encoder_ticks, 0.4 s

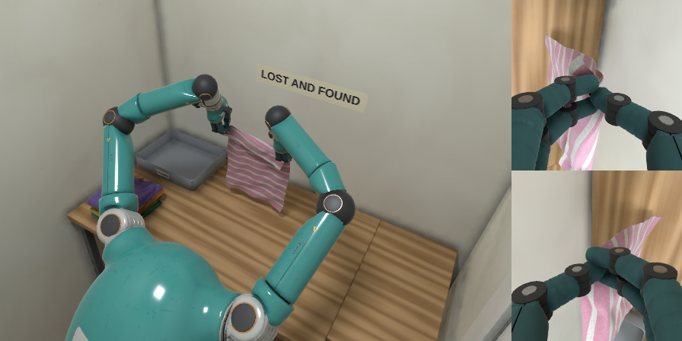R joints 153 45 -82 78 96 -86 -125, 602 11 1117, 51 11 -85, -83 -18 -52, 0, tips 0 -1 141, 12 -1 142, -12 7 146. L joints 159 76 -85 95 -83 100 63, 552 231 1158, 52 11 -85, 83 18 53, 0, tips 0 3 142, 12 -6 144, -12 -6 145. Torso joints 330. Base. Camera -317 -506 1885, 64 45 -63, 60 -80 4
3791,2565,1118,2930,3142,1065,622,0,0,-1,141,12,-1,142,-12,7,146,3861,2908,1086,3134,1099,3191,2770,0,0,3,142,12,-6,144,-12,-6,145,330,0,0,2048

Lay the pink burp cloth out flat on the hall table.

3791,2566,1118,2932,3142,1066,623,0,0,18,128,12,-14,135,-12,-16,134,3862,2907,1086,3134,1099,3193,2771,0,0,-18,127,12,11,135,-12,12,135,330,-4,8,2072
